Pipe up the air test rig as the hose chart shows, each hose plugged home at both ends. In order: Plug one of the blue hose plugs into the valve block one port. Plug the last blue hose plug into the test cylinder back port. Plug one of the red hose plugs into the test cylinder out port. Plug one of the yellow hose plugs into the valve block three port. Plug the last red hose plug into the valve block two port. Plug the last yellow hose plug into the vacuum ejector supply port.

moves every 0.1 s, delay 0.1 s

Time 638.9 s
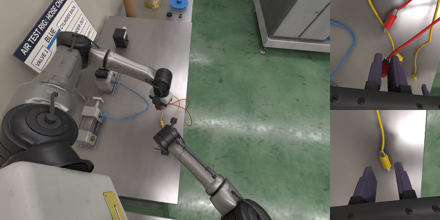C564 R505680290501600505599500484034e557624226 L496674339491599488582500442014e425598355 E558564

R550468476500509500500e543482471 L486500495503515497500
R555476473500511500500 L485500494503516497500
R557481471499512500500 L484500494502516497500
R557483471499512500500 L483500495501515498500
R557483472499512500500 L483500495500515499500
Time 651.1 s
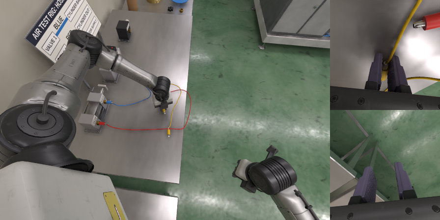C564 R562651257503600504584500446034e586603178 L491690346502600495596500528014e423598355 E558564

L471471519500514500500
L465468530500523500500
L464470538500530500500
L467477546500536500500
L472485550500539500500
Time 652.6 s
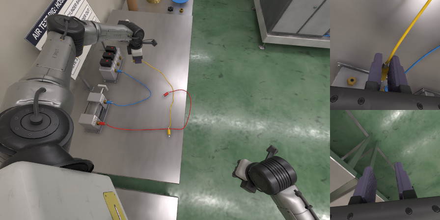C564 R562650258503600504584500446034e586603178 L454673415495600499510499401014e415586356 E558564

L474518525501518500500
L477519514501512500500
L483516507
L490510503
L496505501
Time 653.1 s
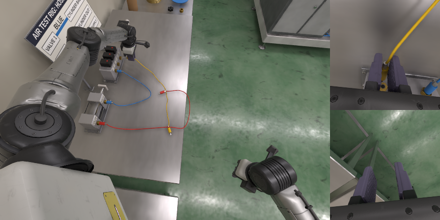C564 R562650257503600504584500446034e586603178 L443681425496600501487500401014e424596356 E558564

hold
L500501500500500501500
L500500500
hold
hold
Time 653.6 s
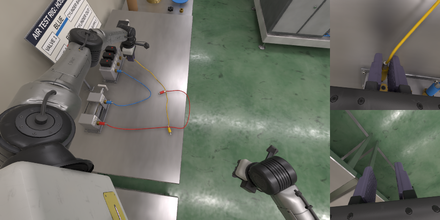C564 R562650257503600504584500446034e586603178 L442682425495600501487500401014e425597355 E558564

hold
L494498497
L489497495
L486497496
L489499499500500499500
L491500501
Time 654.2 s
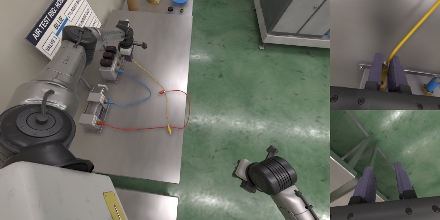C564 R562651257503600504584500446034e586603178 L439681424494600501487500401014e420594355 E558564

L491500501
L489499501
L485499502
L481498502
L478498502
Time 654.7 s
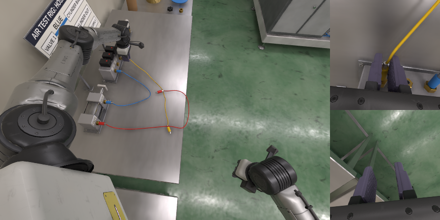C564 R562650257503600504584500446034e586603178 L436681424497600501487500401014e418594355 E558564

L478498502
L480498502
L487498502
L493499501
L498500501
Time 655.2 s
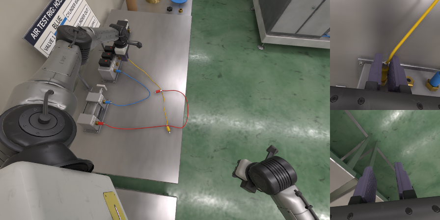C564 R563650257503600504584499446034e586603178 L434681424498600501487500401014e417594355 E558564

L502500500
L503500500
hold
hold
L500500500500500500517
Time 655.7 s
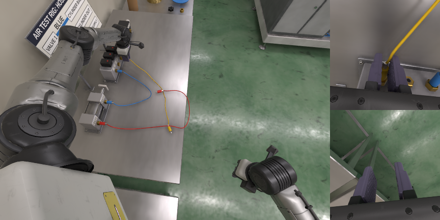C564 R569650260503600504585500447034e594603181 L442680427495600501487500401014e426594358 E558564

L499500500
hold
hold
L500500500
hold
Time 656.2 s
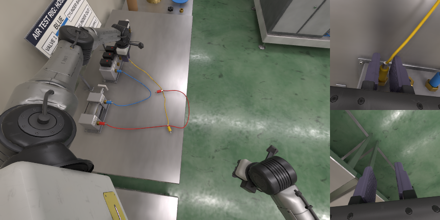C564 R562650257503600504584500446034e586603178 L435681424495600501487500401024e418594355 E558564

hold
hold
L501494500
L504487499
L512479493500499501500
L521475485500498501500
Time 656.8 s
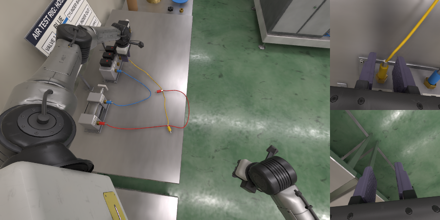C564 R562650257503600504584500446034e586603178 L435679424495600501487500401031e417592355 E558564

L532479473500495500500
L540487463499493499500
L546495456499491500500
L546499455499489500500
L546501454500488500500
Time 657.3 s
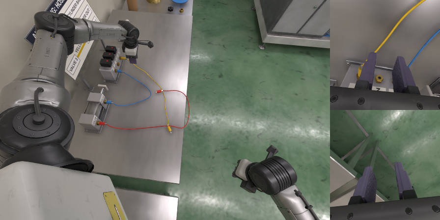C564 R562651257503600504584500446034e586603178 L452670410495600501496500400031e409583355 E558564

L545500455500488499500
L546500455500488500500
L544500457499489500500e517506504
L540500461499491500500e518505504
L534500466499493500500
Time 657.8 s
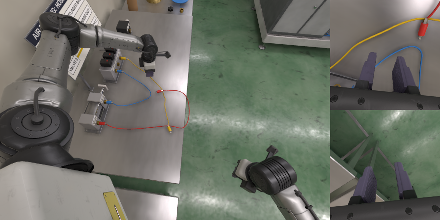C564 R562650257503600504584500446034e586603178 L475670387495600500517501401031e413584356 E558564

L527501473500495500500
L522500479500496500500
L515500486
L509500491
L504500496
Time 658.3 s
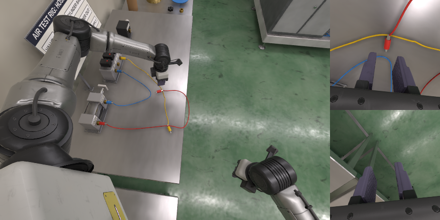C564 R562651257503600504584500446034e586603178 L488670374494600499526500403031e420587357 E558564

L501500498
hold
hold
L500507501500499499495
L500516501500498499500
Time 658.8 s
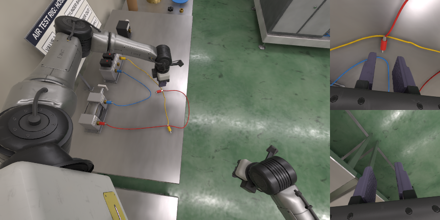C564 R562651257503600504584500446034e586603178 L489670372495600499526500403031e420587357 E558564

L500529501500497499500
L500538501500497499500
L500538501501497499500
L500532501501498499493
L500522501
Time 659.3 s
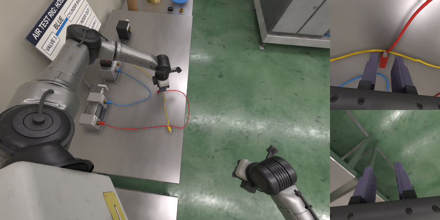C564 R562651257503600504584500446034e586603178 L489686373496600499530500405021e424594356 E558564

L500513500
L500506500
hold
hold
L500501500500500500491
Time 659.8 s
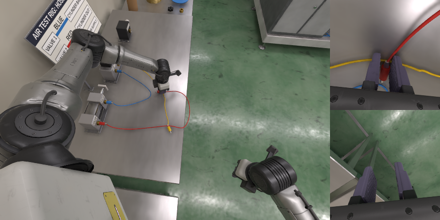C564 R562651257503600504584500446034e586603178 L490691373497600499531500405019e427598355 E558564

L500501500500500500481
hold
hold
hold
hold
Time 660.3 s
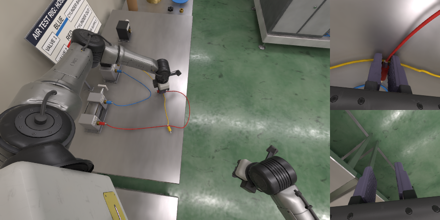C564 R562651257503600504584500446034e586603178 L490691373497600499531500405014e426597355 E558564

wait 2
L499496500500500502500
L499489500
L499478502500501502500
L499470504499503501500
L499467510499505500500
